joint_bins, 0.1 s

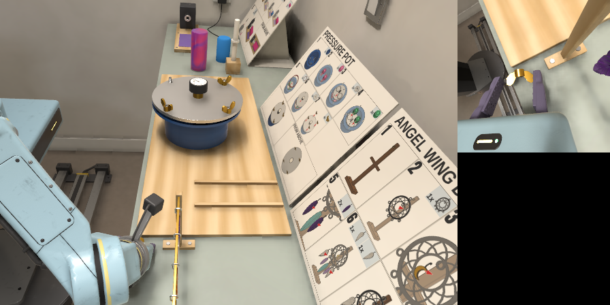R joints 62 60 21 80 -1 83 22, 494 -330 14, 21 71 -67, 96 -28 1, 52. Torso joints 447. Base. Camera 565 -737 549, 11 79 -60, 99 -8 8

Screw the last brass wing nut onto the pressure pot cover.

128 129 128 127 128 129 127 44 128 128 128 128
